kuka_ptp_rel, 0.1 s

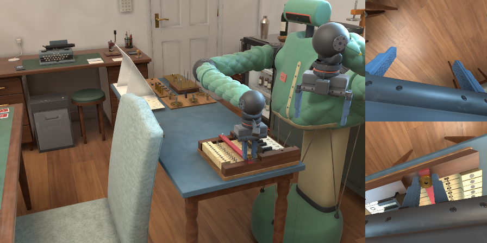R joints 92 -16 -88 74 -89 92 6, 628 448 900, 0 0 -100, 100 -10 0, 23. L joints 148 82 -121 91 97 -116 49, 597 752 1165, 0 0 -100, -64 77 0, 110. Torso joints 526. Camera 1269 1499 1557, -31 -86 -39, -94 35 -2

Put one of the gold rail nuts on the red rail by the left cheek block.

R: PTP_REL {A1 -0.20, A2 -0.01, A3 0.17, A4 0.00, A5 -0.26, A6 0.16, A7 11.89}
R: GRIP(0.0)
